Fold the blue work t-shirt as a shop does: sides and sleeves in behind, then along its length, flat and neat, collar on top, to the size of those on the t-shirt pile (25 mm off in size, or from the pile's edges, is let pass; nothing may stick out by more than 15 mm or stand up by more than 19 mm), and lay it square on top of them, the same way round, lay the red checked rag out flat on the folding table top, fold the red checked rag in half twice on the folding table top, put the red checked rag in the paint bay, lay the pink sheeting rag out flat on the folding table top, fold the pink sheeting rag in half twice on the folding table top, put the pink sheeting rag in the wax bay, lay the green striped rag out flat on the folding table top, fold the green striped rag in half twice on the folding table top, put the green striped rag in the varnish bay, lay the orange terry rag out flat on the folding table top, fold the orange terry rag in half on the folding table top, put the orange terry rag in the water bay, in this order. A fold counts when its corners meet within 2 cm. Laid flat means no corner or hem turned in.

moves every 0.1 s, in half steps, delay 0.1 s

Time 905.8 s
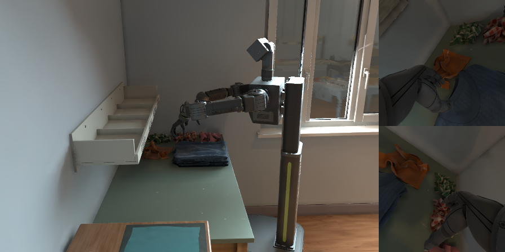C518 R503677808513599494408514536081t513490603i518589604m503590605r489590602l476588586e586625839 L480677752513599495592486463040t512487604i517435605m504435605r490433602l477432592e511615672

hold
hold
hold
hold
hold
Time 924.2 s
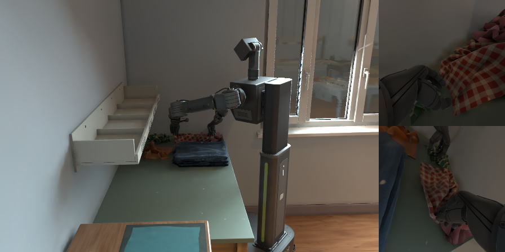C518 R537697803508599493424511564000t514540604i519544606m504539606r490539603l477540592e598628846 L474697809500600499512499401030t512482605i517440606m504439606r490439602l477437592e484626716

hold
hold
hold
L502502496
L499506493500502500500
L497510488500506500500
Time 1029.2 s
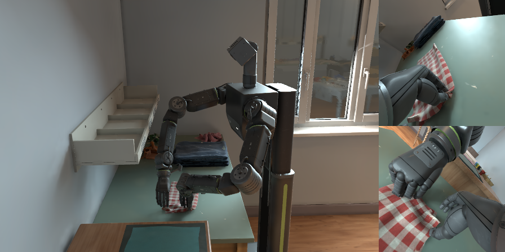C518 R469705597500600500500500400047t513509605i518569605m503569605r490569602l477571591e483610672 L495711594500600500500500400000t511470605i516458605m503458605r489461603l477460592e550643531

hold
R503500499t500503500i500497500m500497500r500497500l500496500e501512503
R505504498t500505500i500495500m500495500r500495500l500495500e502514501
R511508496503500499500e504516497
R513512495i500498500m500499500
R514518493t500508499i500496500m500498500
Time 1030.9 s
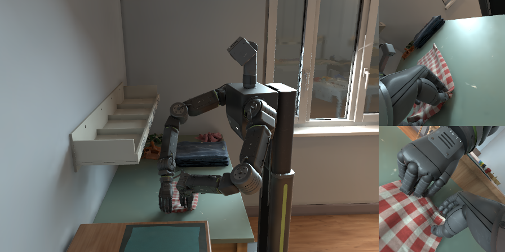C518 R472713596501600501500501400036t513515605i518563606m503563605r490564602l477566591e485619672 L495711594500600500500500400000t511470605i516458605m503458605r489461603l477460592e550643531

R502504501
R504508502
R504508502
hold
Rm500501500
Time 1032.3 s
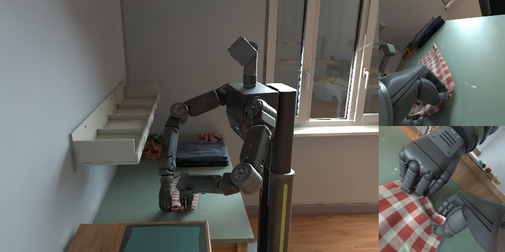C518 R472713597500600501500501400028t512518604i517559605m503559605r490559602l477559591e485619672 L495711594500600500500500400000t511470605i516458605m503458605r489461603l477460592e550643531

R501504521t500504500i500494500m500495500r500494500l500495500
R501506521t500503500i500494500m500495500r500494500l500495500
Rt500502501i500494500m500495500r500494500l500495500
Rt500502501i500494500m500495500r500494500l500495500
R503506508t500502501i500494500m500495500r500494500l500495500
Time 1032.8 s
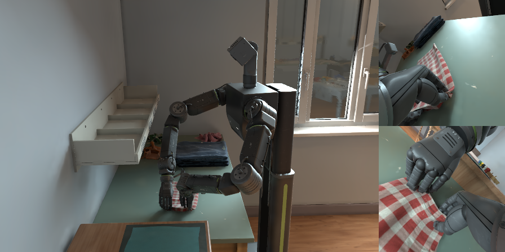C518 R472713600500600501500501400012t513526604i517551606m503550605r490548603l477551592e484618674 L495711594500600500500500400000t511470605i516458605m503458605r489461603l477460592e550643531

Rt500503500i500493499m500495500r500494500l500495500
Rt500504500i500493499m500495500r500494500l500495500
Rt500504500i500494500m500495500r500494499l500495500
Rt500504500i500495500m500495500r500494499l500495500
Ri500494499m500494500l500495500
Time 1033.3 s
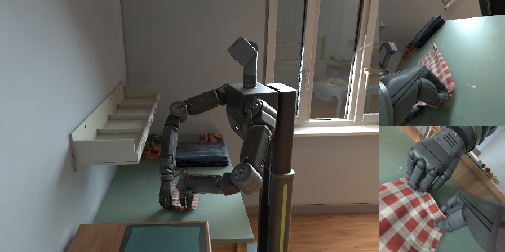C518 R472713600500600501500501400003t513529605i517544606m503545606r489541603l476543592e484618674 L495711594500600500500500400000t511470605i516458605m503458605r489461603l477460592e550643531

R503506504t500501500i500494498m500494500l501496500
R503506504t500504499i500497499m500498499
Rt501510497i500494498m500498498
Rt501516495i499492497m501497497
Rt501518494i499490496m501495497
hold
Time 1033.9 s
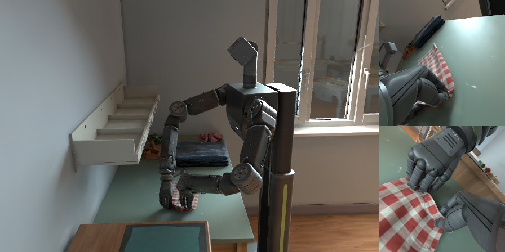C518 R472713600500600501500501400002t513529605i519542606m504543605r489539602l477540592e484618674 L495711594500600500500500400000t511470605i516458605m503458605r489461603l477460592e550643531

Rm500495498
R503502504 L502498501
R503498504499500502500 L502494501
R504490506 L502488501
R503480508498500504500 L503480504
R506468511499500506500 L504472506
R507458514499500506500 L505466509
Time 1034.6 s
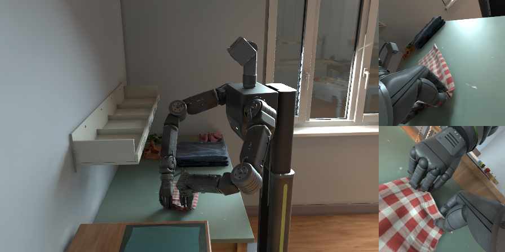C518 R472711601499600501500501400002t513529605i519543606m503543606r489539602l477540592e483613674 L495709594500600500499500400000t511470605i516458605m503458605r489460603l477460592e550642530

R507454519499500506500 L506460511
R505452522499500506500 L504458515
R506452525499500506500 L504458520
R504454529500500504500 L504460529
R504460529502500505500e497452516 L505462531
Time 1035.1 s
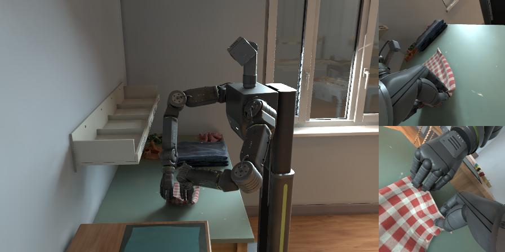C518 R473701605494600500500500400002t513529605i519543606m503543606r489539602l477540592e482598671 L496700597500600500500500400000t511470605i516458605m503458605r489460603l477460592e550640528

R501466527e496466522 L505468531
R501474521501500503500e496478522 L504474529
R501480516 L503482521
L504488515
hold
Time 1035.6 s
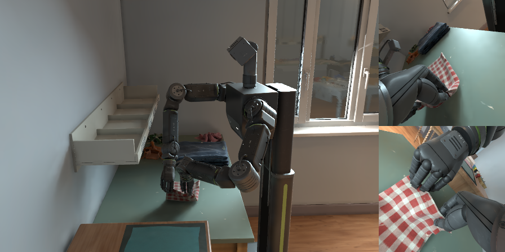C518 R473696609492600500500500400002t513529605i519543606m503543606r489539602l477540592e482592675 L496695602500600500499500400000t511470605i516458605m503458605r489460603l477460592e548640529

hold
R503498504 L501498503
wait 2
R502494505499500502500 L503496508
R502490510 L502492514
R503482517 L502486523
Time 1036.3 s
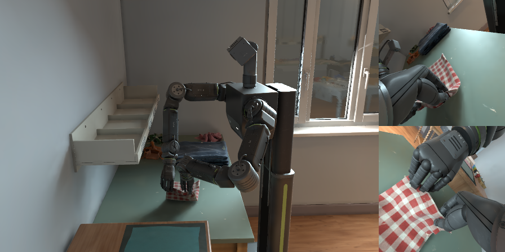C518 R473695609492600500500500400002t513529605i519543606m503543606r489539602l477540592e482591675 L497695603500600500500500400000t511470605i516458605m503458605r489460603l477460592e547640530

R503476526500500504500e497482525 L504482530
R504472533e497476534 L505478542
R505470542500498504500 L507476552
R503472546 L506476558
R504476548 L507478561
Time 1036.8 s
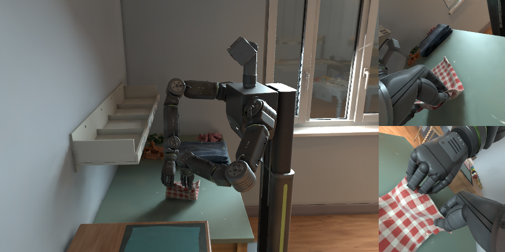C518 R473691615489599500500500400002t513529605i519543606m503544606r489539602l477540592e481586682 L497691610500600500499500400000t511470605i516458605m503458605r489461603l477460592e543642533

R503482550499500502500e498488552 L506482562
R505486551e498494556 L508484563
R506490554e498502561 L508486563
R506492554e500504562 L511490562
R506496554e502506558 L511494562
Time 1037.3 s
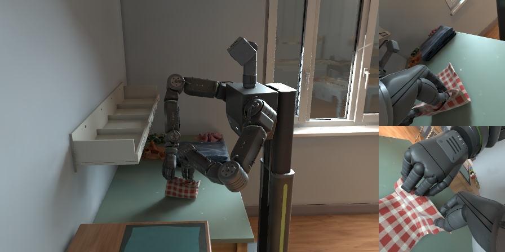C518 R474687626488599500500500400002t513529605i519543606m503544606r489539602l477540592e481584694 L498687624500600499500499400000t511470604i516458605m503458605r489461603l477460592e537645540

R506500554e503508559 L511498561
R507504552e504512557 L510504560
R507508552e505518555 L510508560
R507512552501500498500e507520556 L510512560
R504514553e508520554 L510514560
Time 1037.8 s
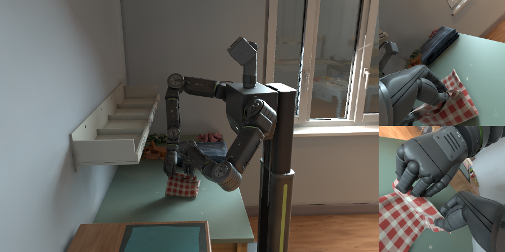C518 R474688636488599500500500400002t513529605i519543606m503544606r489539602l477540592e482586706 L499688635500600499500499400000t511470604i516458605m503458605r489461603l477460592e532649548

R505518551e510524555 L508518559
R504522548502500496500e509524551 L508520559
R504526548e510530544 L508526554
R505530546500500496500 L507530552
R505534542500500496500 L506534549
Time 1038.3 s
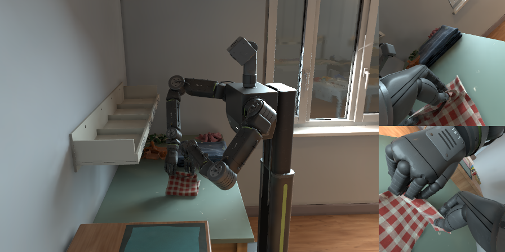C518 R475692646490599500500500400002t513529605i519543606m503544606r489539602l477540592e484592717 L501693647500600499500499400000t511470604i516458605m503458605r489461603l477460592e530653558

R505538537501500494500 L508538548
R504542535501500494500 L507540545
R504546530501500494500 L506544540
R503546526500500496500 L504542533
R503542521500500496500 L504540524
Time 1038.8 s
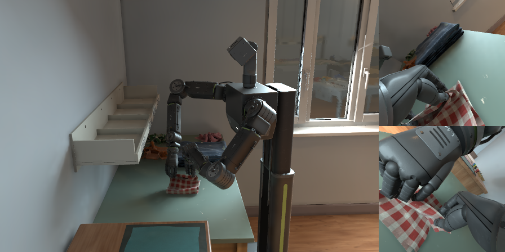C518 R475701654494600500500500400002t513529605i519543606m503544606r489539602l477540592e485599721 L501701657500600499500499400000t511470604i516458605m503458605r489461603l477460592e530657567

R502532514 L504532515
R502520510 L502522510
R500510504501500498500 L502512505
L502506501499500502500
hold
